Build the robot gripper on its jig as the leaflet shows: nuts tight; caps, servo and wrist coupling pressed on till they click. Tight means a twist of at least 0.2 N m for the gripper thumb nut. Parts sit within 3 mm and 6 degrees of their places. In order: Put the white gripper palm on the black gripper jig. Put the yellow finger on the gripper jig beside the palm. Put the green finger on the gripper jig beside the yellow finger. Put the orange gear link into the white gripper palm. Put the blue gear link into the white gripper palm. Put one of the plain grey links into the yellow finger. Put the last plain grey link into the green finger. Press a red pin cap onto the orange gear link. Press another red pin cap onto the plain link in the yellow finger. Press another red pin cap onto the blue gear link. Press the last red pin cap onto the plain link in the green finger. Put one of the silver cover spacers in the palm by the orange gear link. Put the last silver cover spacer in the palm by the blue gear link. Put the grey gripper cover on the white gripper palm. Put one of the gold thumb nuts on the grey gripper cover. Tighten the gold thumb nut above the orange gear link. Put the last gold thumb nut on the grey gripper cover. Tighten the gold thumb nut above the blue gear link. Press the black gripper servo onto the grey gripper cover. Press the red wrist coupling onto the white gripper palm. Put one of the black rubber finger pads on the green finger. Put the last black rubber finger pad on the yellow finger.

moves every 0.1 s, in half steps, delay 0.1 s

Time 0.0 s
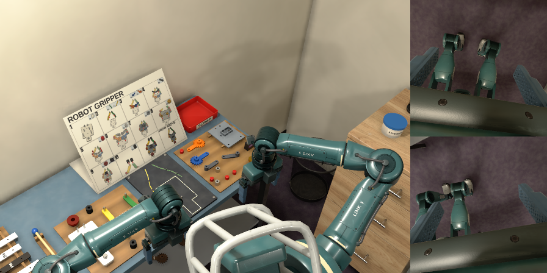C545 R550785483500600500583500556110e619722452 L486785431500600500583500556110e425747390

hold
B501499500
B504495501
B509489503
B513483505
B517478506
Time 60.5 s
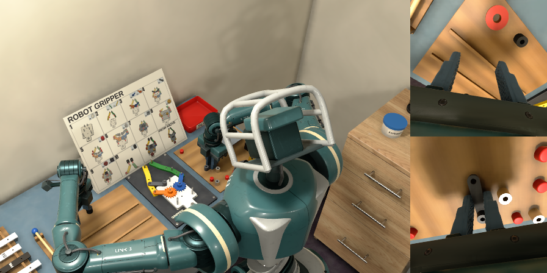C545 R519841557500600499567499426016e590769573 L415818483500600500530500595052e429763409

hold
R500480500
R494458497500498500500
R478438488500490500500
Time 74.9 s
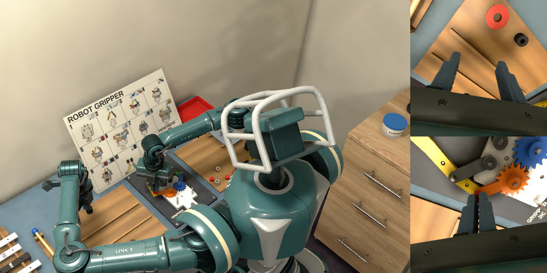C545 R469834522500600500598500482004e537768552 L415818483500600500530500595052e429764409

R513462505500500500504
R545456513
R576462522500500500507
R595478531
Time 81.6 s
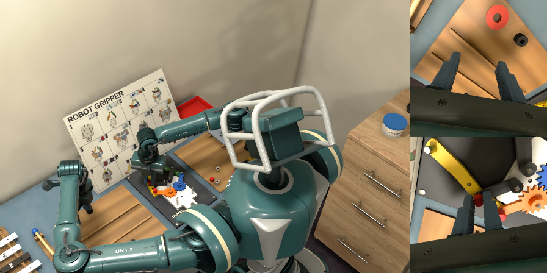C545 R464836532499600500598501482014e536769550 L415818483500600500530500595052e429764409

R501500501
R501498501
hold
hold
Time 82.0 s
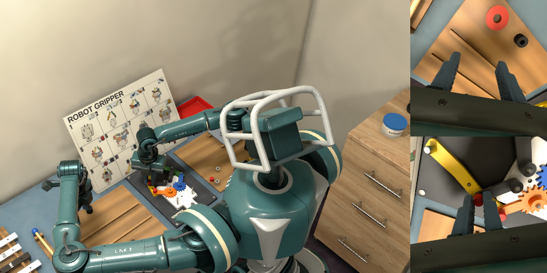C545 R464836532500600500598500482014e536769550 L415819483500600500530500595052e429764409

R500500500
R500504500500500500514
R500504500500500500509
hold
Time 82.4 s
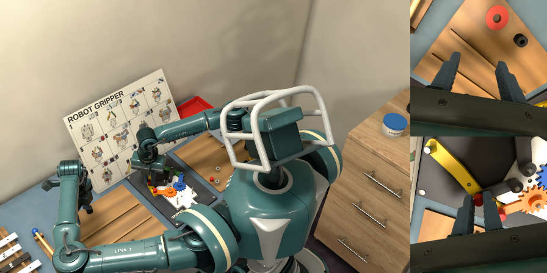C545 R464836532500600500598500482015e536769550 L415818483500600500530500595052e429764409

hold
R500498500
R500484497
R503466497
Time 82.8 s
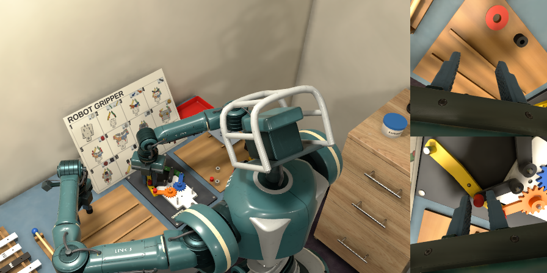C545 R464836532500600500598500482023e536769550 L415818483500600500530500595052e429764409

R521448502500496500500
R544440508500492500504
R570456511500484500500
R589480510500478500500
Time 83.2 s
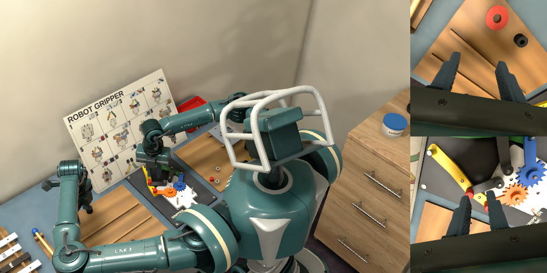C545 R470825533499600500599501486027e540764554 L415818483500600500530500595052e429764409

R600496513499476499500
R603500513499474499500
R604504515500472497500
R607506515500470497500
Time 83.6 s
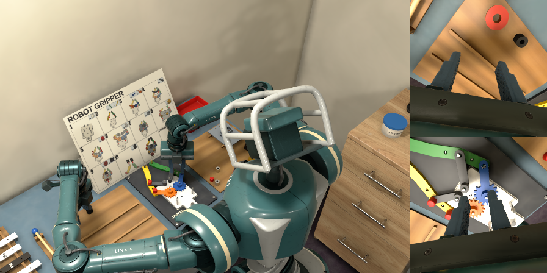C545 R491824535499600500600501504027e557762566 L415818483500600500530500595052e429764409

R607506515499470499500
R603510513500472500500
R590528511501476499500
R573546508500480497500
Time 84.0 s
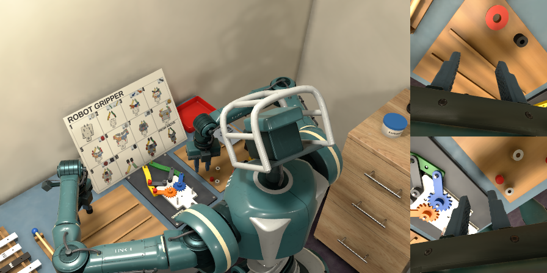C545 R512825539499600500597501524027e577762573 L415818483500600500530500595052e429764409

R542548504499486499500
R516540502499492499500
R501524501
hold
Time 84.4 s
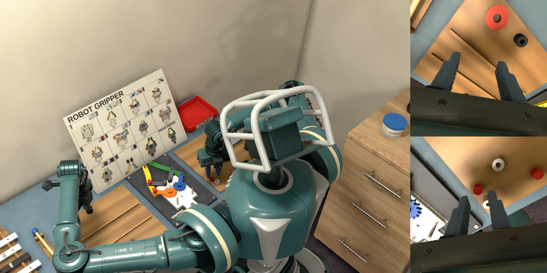C545 R520834540500600500594500533027e586766574 L415818483500600500530500595052e429764409

hold
hold
R499510501500498500500
R497520503
R498526504
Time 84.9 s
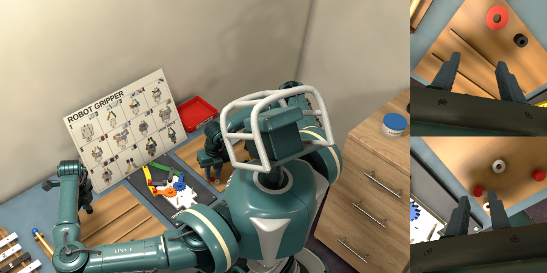C545 R520836540500600500594500533027e586767574 L415818483500600500530500595052e429764409

R498524504
R500516503
R500506500
hold
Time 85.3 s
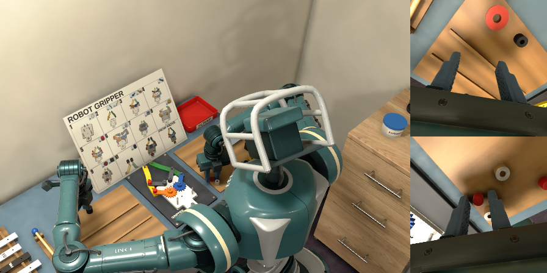C545 R519840540500600500594500534027e585769573 L415818483500600500530500595052e429764409

R500500500500500500480
hold
hold
hold
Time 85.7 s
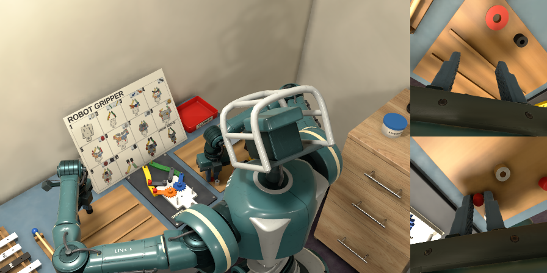C545 R519840540500600500594500534015e585769573 L415818483500600500530500595052e429764409

hold
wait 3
R500486500
R497468500
R479452501
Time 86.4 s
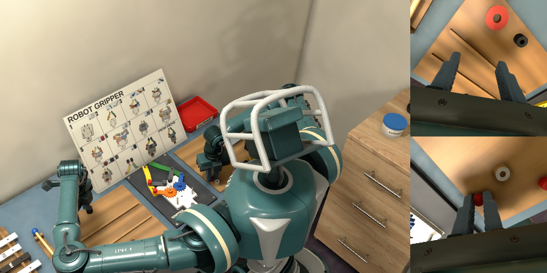C545 R519839540500600500594500534014e585769573 L415818483500600500530500595052e429764409

R458446501e463470499
R433460505
R415482509
R408498510
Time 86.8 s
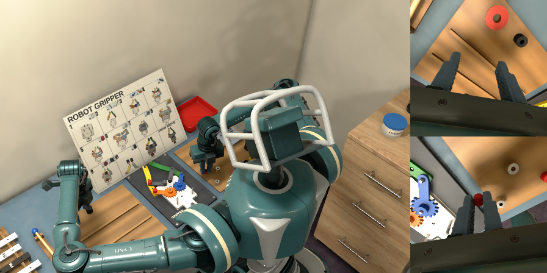C545 R511830541500600500594500533014e578764573 L415818483500600500530500595052e429763409

R413504510
R435510509
R459516506
R481514504
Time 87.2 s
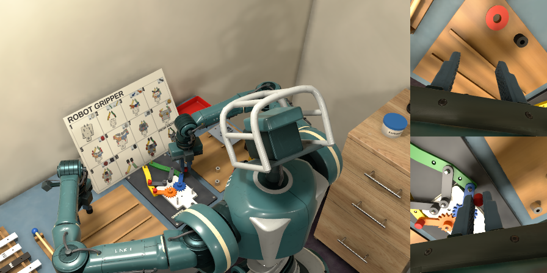C545 R494830543501600499594499534014e564765569 L415818483500600500530500595052e429764409

hold
hold
hold
R500504500500502500500
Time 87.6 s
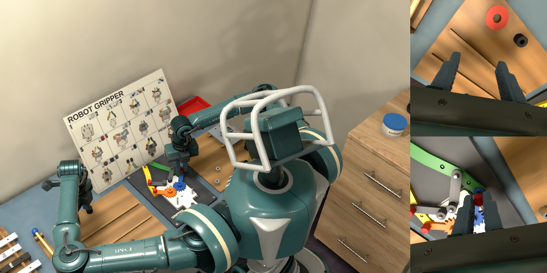C545 R492832543500600500594500534014e562766568 L415818483500600500530500595052e429764409

R500510500
R500514500
R500514500
hold
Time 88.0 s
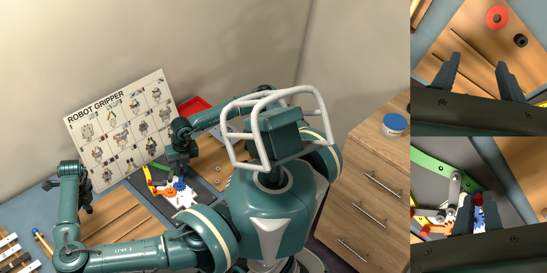C545 R492834543500600500594500533014e562766568 L415818483500600500530500595052e429764409

hold
hold
R500508500
R500516500
R501518501
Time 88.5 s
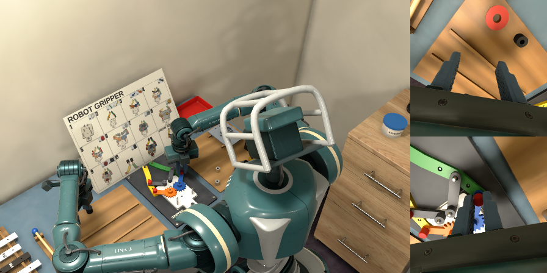C545 R492835543500600500594500533014e562767568 L415818483500600500530500595052e429764409

R501516501
R500518500
R500516500
R500506500
R500498500
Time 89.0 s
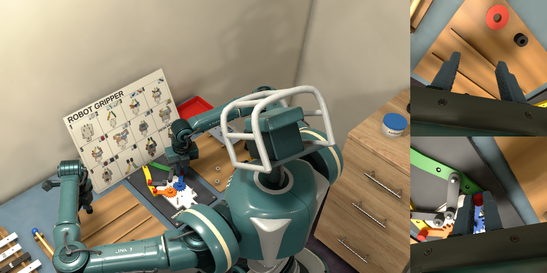C545 R492836543500600500594500533014e562768568 L415818483500600500530500595052e429763409

R500496500
hold
hold
hold
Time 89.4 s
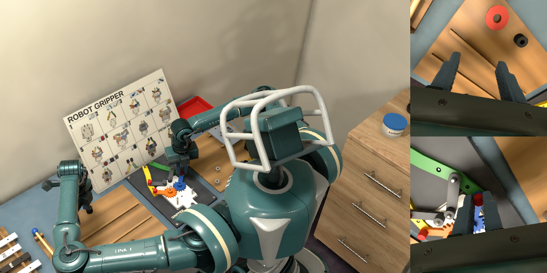C545 R492835543500600500594500533014e562768568 L415818483500600500530500595052e429764409

R499502501
R499504501500500500514
R500504500500500500509
hold
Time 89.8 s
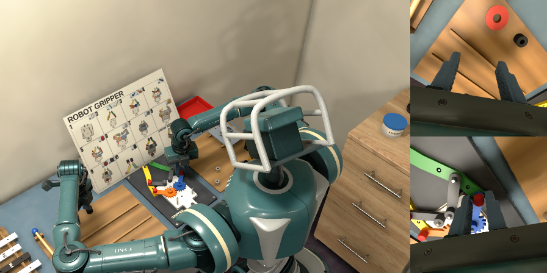C545 R492836543500600500594500533024e561768568 L415818483500600500530500595052e429764409

hold
R500498500
R501488501
R501476501
R500478500
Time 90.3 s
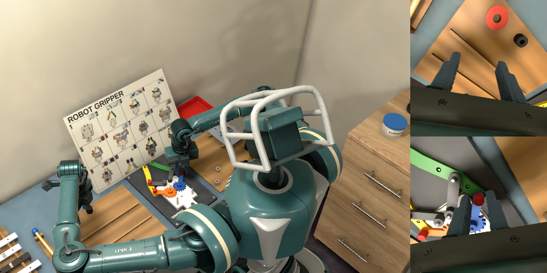C545 R492835543500600500594500533023e562767568 L415818483500600500530500595052e429764409

R499488499
R499496499
R500498500
R500498500501500501483
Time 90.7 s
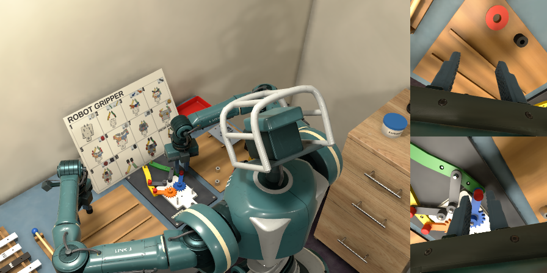C545 R492832543500600500594500533023e562766568 L415818483500600500530500595052e429764409

hold
hold
hold
hold
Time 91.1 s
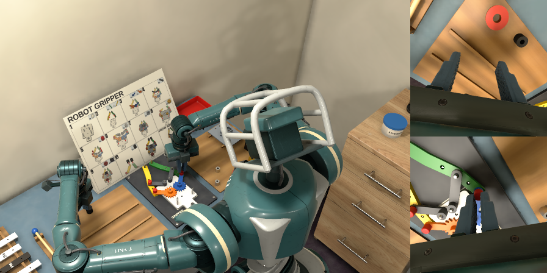C545 R492832543500600500594500533003e562766568 L415818483500600500530500595052e429764409

hold
R500502500
R500510500
R500520500
R501526499
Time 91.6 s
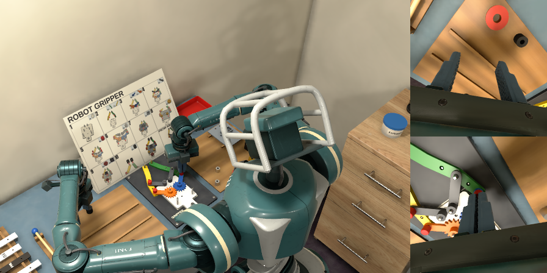C545 R492833543500600500594500533002e562766568 L415818483500600500530500595052e429764409

R501526499
R503528500
hold
hold
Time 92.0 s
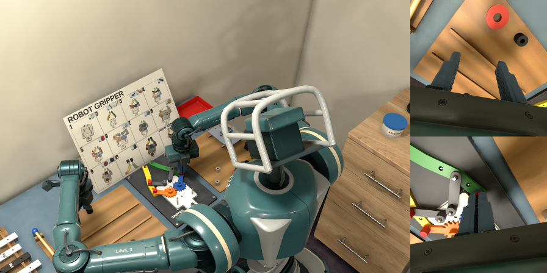C545 R492834543499600501594501533002e562767568 L415818482500600500530500595052e429763409

hold
R503514500
R503500500
R504484499
R511468500499500499506
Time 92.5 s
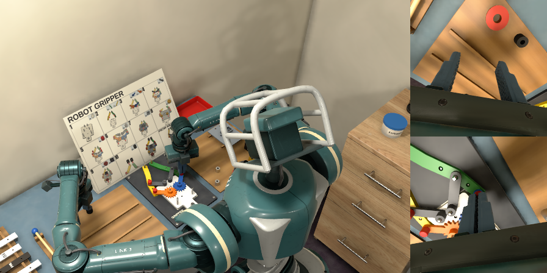C545 R492833543500600500594500533002e562767568 L415819483500600500530500595052e429764409

R538458503
R568460508500500500508
R589474510
R597488510500500500505
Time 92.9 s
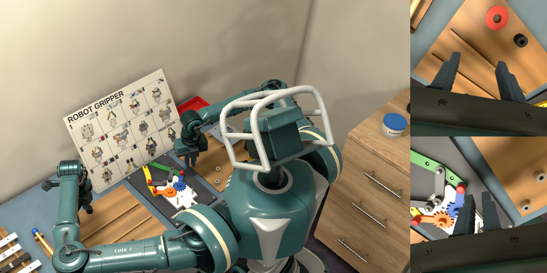C545 R502825544500600500594500533011e569763571 L415818483500600500530500595052e429764409

R602496512e594488513
R603500513500500497506
R603502513
R599508512500500500504
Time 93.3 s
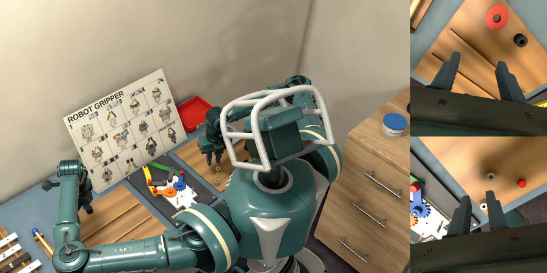C545 R523825547500600500594500533023e590761574 L415818483500600500530500595052e429763409

R589526510
R573546505
R544550503
R516542502
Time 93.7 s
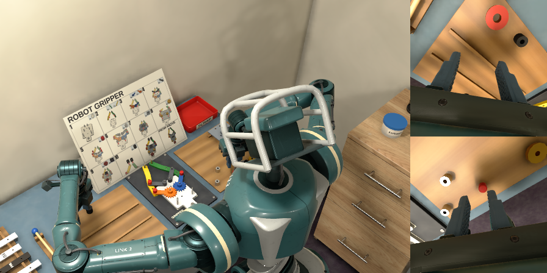C545 R540831549499600500594501533027e610763572 L415818483500600500530500595052e429763409

R501526501
hold
hold
hold
R497510500
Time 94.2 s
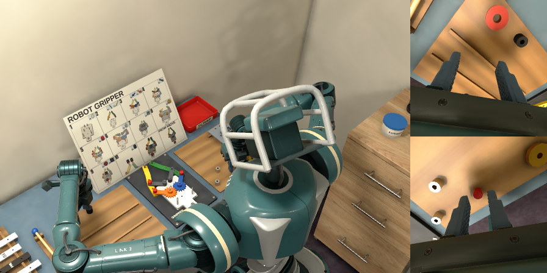C545 R541835549500600500594500533027e611765571 L415818483500600500530500595052e429763409

R497520500499498499500
R497524500
R500522500500500500500
R500514500
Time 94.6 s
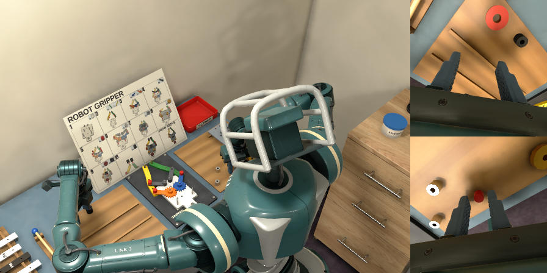C545 R540839549500600500594500534027e610766572 L415818483500600500530500595052e429763409

hold
R500500500
R500500500500500500481
hold
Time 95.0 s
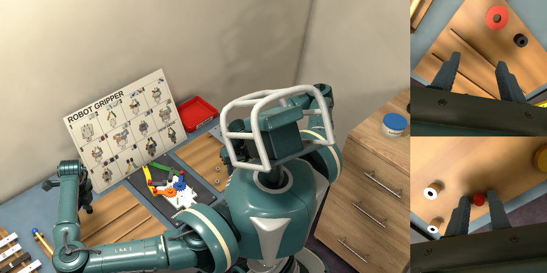C545 R540840549500600500594500533027e610767571 L415818483500600500530500595052e429763409

hold
hold
hold
hold
R500480500
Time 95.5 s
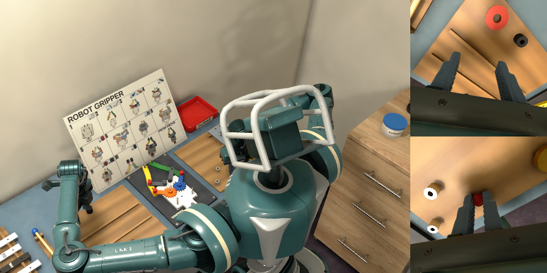C545 R540840549500600500594500533014e610767571 L415818483500600500530500595052e429763409

R496458498
R470442500e471472508
R439442502
R411460501
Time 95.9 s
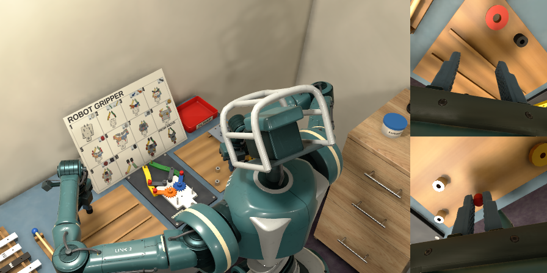C545 R538833549500600500594500533014e608764572 L415818483500600500530500595052e429763409

R395484499
R390498499
R388502501
R390500502
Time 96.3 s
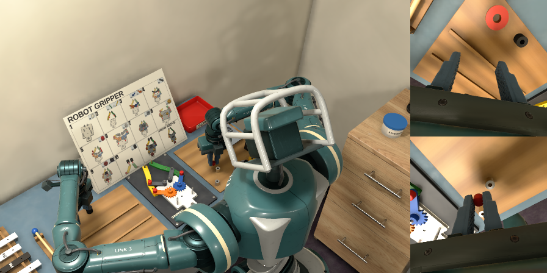C545 R517828549501600500594499533014e587762574 L415818483500600500530500595052e429763409

R389500505
R389504505
R395510502
R424516500
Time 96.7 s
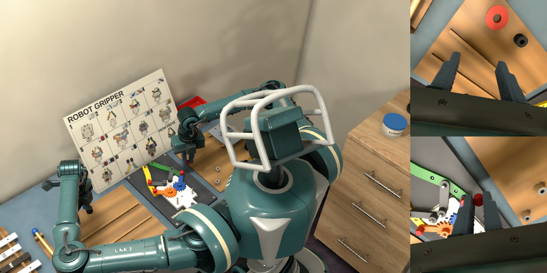C545 R494828549501600500594499533014e566764570 L415818483500600500530500595052e429763409

R455522501
R480518502
hold
hold
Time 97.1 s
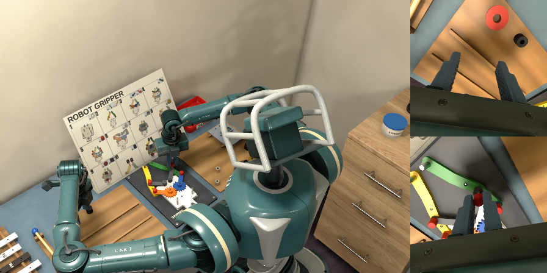C545 R483832549500600500594500533014e555766565 L415818483500600500530500595052e429763409

hold
R503506503
R503514503
R501516501
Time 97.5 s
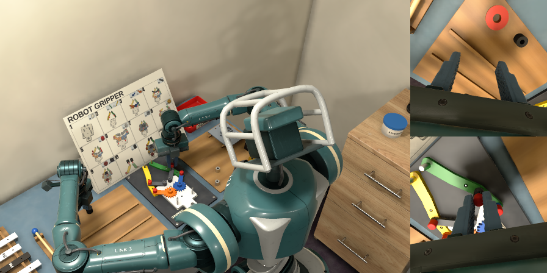C545 R483832549500600500594500533014e556766565 L415818483500600500530500595052e429763409

R500514500
R500508500
hold
hold
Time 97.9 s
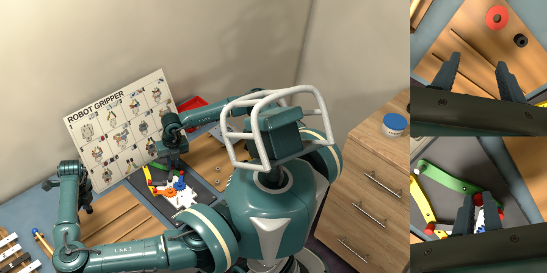C545 R483835550500600500594500533014e556768565 L415818483500600500530500595052e429763409

R500508500
R500516500
R500518500
R500518500
hold
